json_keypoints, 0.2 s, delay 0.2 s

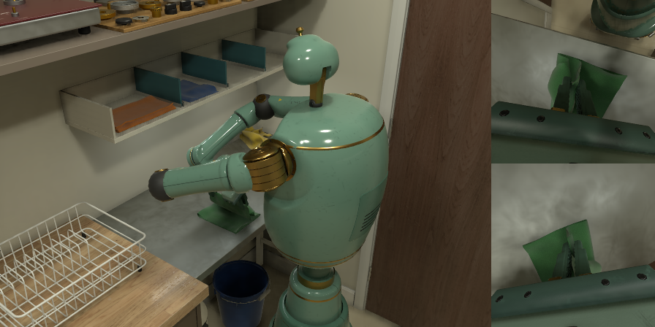R 472 -19 939, 10 -38 -92, 0 -92 38, 7. L 324 -20 939, 0 -38 -92, -1 92 -38, 12. Base. Camera -607 1142 1919, 55 -69 -48, -79 -62 -1
{"right": {"points": [459.2, 26.6, 1049.1, 471.6, -6.4, 933.6, 471.7, -31.6, 944.0]}, "left": {"points": [324.4, 26.1, 1050.0, 324.1, -5.3, 933.1, 324.3, -34.7, 945.3]}, "base": [0.0, 0.0, 0.000]}

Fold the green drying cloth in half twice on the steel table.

{"right": {"points": [458.0, 43.9, 1032.4, 471.3, 4.7, 918.9, 471.5, -20.5, 931.1]}, "left": {"points": [324.1, 43.8, 1032.3, 324.0, 3.0, 918.7, 324.3, -21.0, 930.4]}, "base": [0.1, 0.2, 0.000]}
